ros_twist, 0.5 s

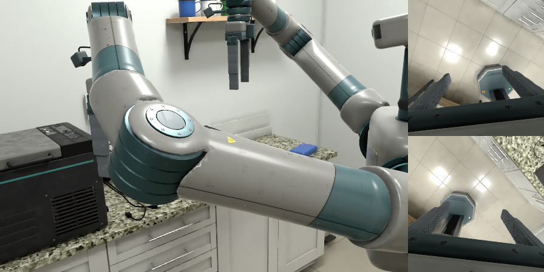R 470 -228 532, 0 0 -100, 0 -100 0, 128. L 604 218 446, 0 0 -100, 0 -100 0, 128. Base. Camera 220 847 694, 31 -91 -28, -95 -31 -4

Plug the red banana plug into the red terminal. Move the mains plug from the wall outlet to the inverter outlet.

right_twist: {linear: {x: 0.000, y: 0.000, z: 0.085}, angular: {x: 0.00, y: 0.00, z: 0.00}}
right_gripper: {position: 0.128}
left_twist: {linear: {x: 0.001, y: 0.000, z: 0.086}, angular: {x: 0.00, y: 0.00, z: 0.00}}
left_gripper: {position: 0.128}
cmd_vel: {linear: {x: 0.000, y: 0.000}, angular: {z: 0.000}}
